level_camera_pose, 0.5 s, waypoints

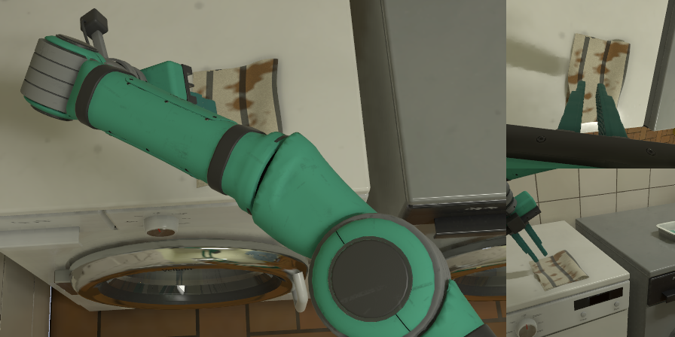R -108 925 425, 42 87 25, 90 -44 5, 18. Camera 991, -4 94 35, 100 4 0
R473731356542587525590456505018

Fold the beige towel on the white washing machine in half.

R480710354512598514599487506069
